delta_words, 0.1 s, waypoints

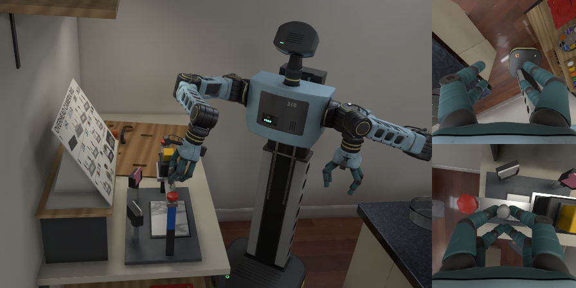R -61 706 1115, -32 94 -9, -29 0 96, 10, tips 19 -13 130, 19 13 130, -19 5 130, -19 -5 130. L 469 699 1128, 0 100 0, -89 0 46, 60, tips 19 38 131, 19 -38 131, -19 -37 131, -19 38 131. Base. Camera 978, 4 46 89, 100 -9 0

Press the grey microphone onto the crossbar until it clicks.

R right 1 down 1 tipaway 0 close 10t500527484i499460469m500462466r500538467 L right 0 tipaway 0 open 1t500500500i500501500m500500500r500500500 B500500500
